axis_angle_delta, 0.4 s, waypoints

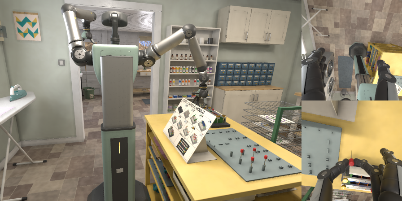R -71 -644 1019, 1 0 -100, 96 27 1, 9, tips 0 -15 144, 23 77 145, 0 12 146, -23 78 145. L 499 225 1439, 0 0 -100, 0 -100 0, 126, tips 0 76 145, 23 -74 147, 0 -74 147, -23 -74 147. Base. Camera -1290 63 1432, 94 -23 -26, -23 -97 3

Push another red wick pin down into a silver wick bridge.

right position: 0.5 -0.2 -0.1; rotation: 0.43 0.88 0.18 0.3; gripper: 0.0; thumb: 0.0 1.0 -0.4; index: 0.0 0.0 0.0; middle: 0.0 -1.6 -0.7; ring: 0.0 0.0 0.0
left position: 0.6 -0.3 -0.2; rotation: 0.47 0.88 -0.02 0.3
base: 0.0 0.0 0.0
